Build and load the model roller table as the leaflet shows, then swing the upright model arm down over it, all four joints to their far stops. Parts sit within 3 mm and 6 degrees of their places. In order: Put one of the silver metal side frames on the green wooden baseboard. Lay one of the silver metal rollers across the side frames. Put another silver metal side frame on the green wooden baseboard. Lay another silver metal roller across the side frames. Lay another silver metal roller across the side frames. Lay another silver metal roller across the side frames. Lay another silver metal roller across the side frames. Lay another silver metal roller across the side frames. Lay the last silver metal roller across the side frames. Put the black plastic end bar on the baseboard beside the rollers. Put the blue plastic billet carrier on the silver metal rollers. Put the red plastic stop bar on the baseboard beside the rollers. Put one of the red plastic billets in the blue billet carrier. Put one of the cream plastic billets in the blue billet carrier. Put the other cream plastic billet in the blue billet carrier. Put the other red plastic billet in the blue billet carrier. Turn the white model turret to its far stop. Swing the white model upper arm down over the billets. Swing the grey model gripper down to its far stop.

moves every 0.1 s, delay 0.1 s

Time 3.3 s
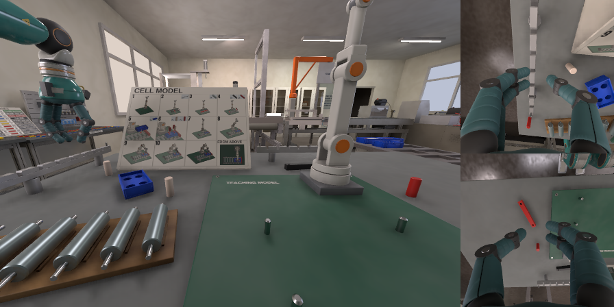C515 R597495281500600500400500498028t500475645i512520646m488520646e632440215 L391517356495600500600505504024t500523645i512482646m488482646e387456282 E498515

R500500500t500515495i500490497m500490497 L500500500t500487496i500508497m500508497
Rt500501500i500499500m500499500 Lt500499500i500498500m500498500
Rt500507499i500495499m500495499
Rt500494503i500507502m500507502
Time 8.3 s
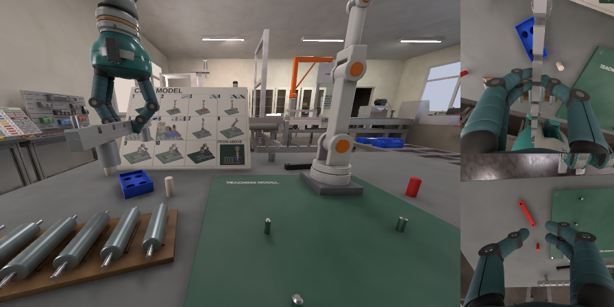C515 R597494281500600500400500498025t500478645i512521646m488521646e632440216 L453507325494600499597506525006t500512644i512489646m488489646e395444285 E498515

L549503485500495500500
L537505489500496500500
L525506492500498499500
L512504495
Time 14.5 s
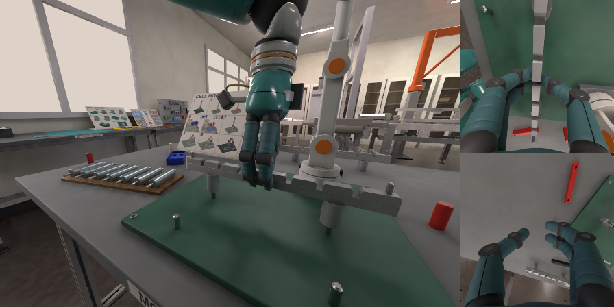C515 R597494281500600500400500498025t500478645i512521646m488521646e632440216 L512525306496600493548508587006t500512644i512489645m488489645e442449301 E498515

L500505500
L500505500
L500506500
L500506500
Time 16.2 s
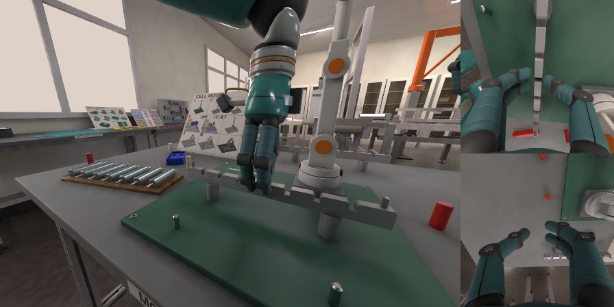C515 R592494308499600501414499552024t500479645i512520647m488520647e632447245 L511525306496600493550508586018t500518645i512483646m488483646e441449301 E498515

R488505550502533500500 L471479518500512500500i500497501
R489507550502532500500 L460488525500515499500
R490511550501532500500 L453498531500517499500
R491515550501533500500 L448501534500518499500t500501500
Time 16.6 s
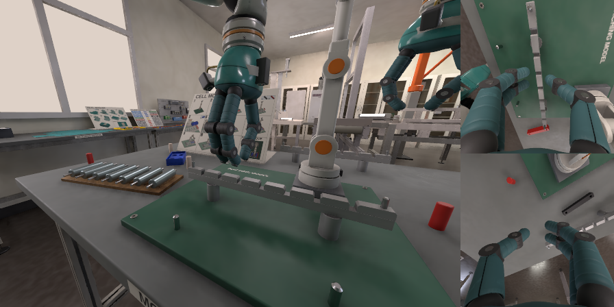C515 R587496330500600503448498586024t500479645i512520647m488520647e625452266 L499517314496600494564507576025t500522646i512480647m488480647e430446299 E498515

R492518550502533500500 L445500535501519499500
R492519548503532500500 L444499534501519499500e463504489
R492521547502532500500 L444499534501519500500e468502488
R493524546502532500500 L443500531500519500500e470502487
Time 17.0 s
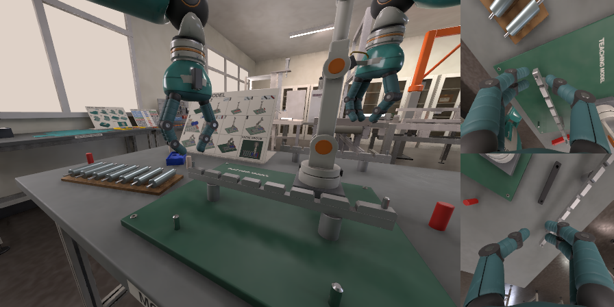C515 R583504352501600503495497600024t500479645i512520647m488520647e613458283 L476517329497600496583505556026t500522646i512479647m488479647e413449296 E498515

R494526543502531500500 L441501526500519499500
R495524535502526500500e467509522 L439501522501519499500
R495518526502520500500 L438499519501519499500
R498511514502512500500 L436500516501519499500
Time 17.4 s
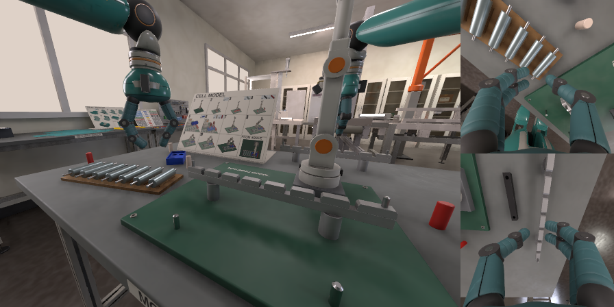C515 R580514370502600503539496592024t500479645i512520647m488520647e597463295 L450517341497600497595503531026t500522646i512479647m488479647e399450290 E498515

L435502514501519499500
L435502513501519499500
R501500500 L437505512501519499500
L440513514501519500500
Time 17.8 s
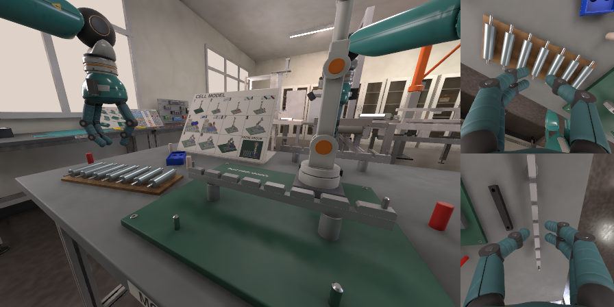C515 R580517373502600505548495587024t500479645i512520647m488520647e594464297 L422517347499600499600501503026t500522646i512479647m488479647e388453282 E498515

L446519516501518500500
L459518514500514500500
L472514510500510500500
L486508506501506500500
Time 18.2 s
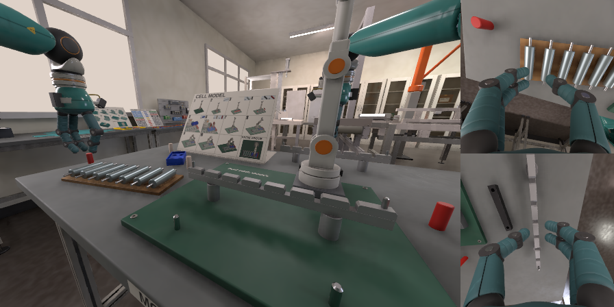C515 R580517373502600505548495588024t500479645i512520647m488520647e594464297 L400524353500600499598500478026t500522646i512479647m488479647e385459281 E498515

hold
hold
hold
hold
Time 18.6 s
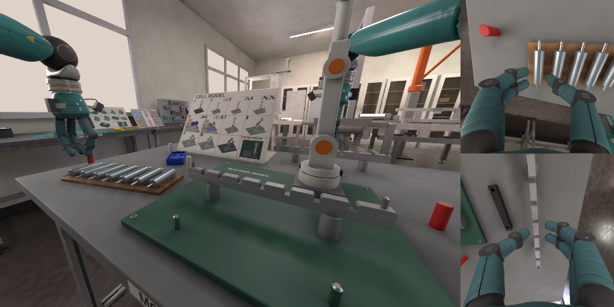C515 R580517373502600505548495588024t500479645i512520647m488520647e594464297 L396526355500600500596500473026t500522646i512479647m488479647e385460281 E498515

R499511500 L500509500500499500500e501500501
R499521500 L501518500
R500526500 L501521500500499501500
R500524501 L500521501
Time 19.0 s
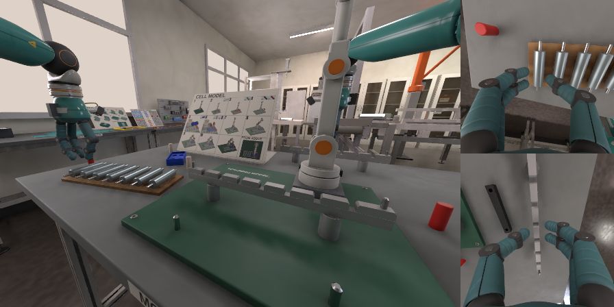C515 R580523373502600505548495588024t500479645i512520647m488520647e594468297 L396531355500600500597500474026t500522646i512479647m488479647e386462282 E498515

R500520501 L500518501
R500517500500500499500t500503501i500495500m500495500 L499514500t500495500i500505500m500504500
R500510500t500504501 L499508501t500495499i500503499m500503499
Rt500504500i500494500m500494500 L500503501t500486495i500510497m500510497
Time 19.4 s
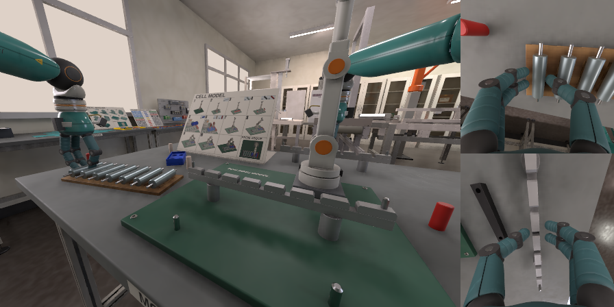C515 R580531373503600505548495588023t500479645i512519647m488519647e594471297 L396537355499600500597501475025t500522646i512480647m488480647e386465282 E498515

Rt500506500i500494500m500494500 L500502500t500478489i500516493m500516493
R499501500t500506500i500494500m500494500 Lt500478489i500517493m500516493
Rt500503500 Lt500480491m500517494
R500500500t500506497i500495498m500495498 Lt500478490i500519493m500518493
